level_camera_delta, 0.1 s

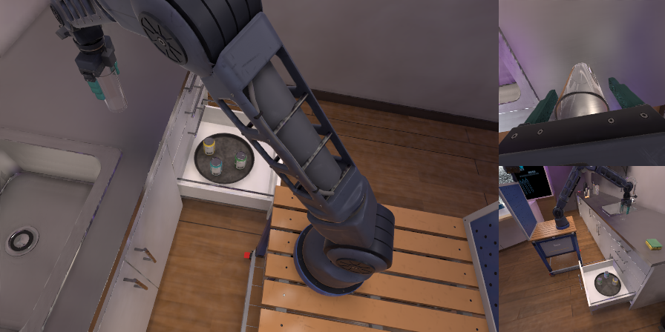R -354 646 643, 0 100 0, 15 0 99, 96. Camera 1469, 8 86 51, 100 -9 0

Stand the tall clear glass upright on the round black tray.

R500499500500500500496
